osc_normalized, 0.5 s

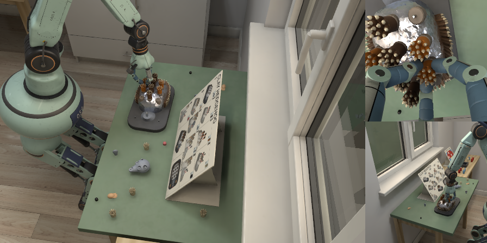R 310 110 111, 10 -9 -99, -66 74 -14, 13, tips 0 -13 146, 14 8 146, -12 8 147. Base. Camera 583 -963 1210, -7 62 -78, 99 13 2

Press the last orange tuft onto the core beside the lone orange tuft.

[-0.007, -0.001, -0.014, 0.000, 0.000, 0.000, 1.00, 0.000, 0.035, -0.021, -0.042, -0.024, -0.044, 0.035, -0.029, -0.039, 0.000, 0.000, 0.000]
